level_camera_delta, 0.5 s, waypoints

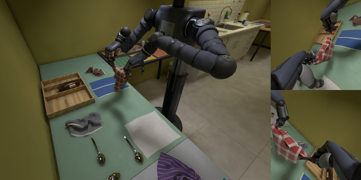R -152 399 824, -18 97 -19, -65 -26 -72, 0, tips 13 42 125, 20 52 126, 3 51 126, -12 47 122, -28 49 109. L 4 395 674, 0 100 0, 100 0 5, 66, tips 15 -6 124, 21 -87 125, 4 -87 125, -13 -88 122, -27 -89 109. Base. Camera 732, 1 61 79, 100 -2 0

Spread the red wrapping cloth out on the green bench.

R500500500t504519492i500488495m501495498r500500500l500500500 L507495492500500500499t500501500i501500501m500501500r500499499l500501500 B500500500
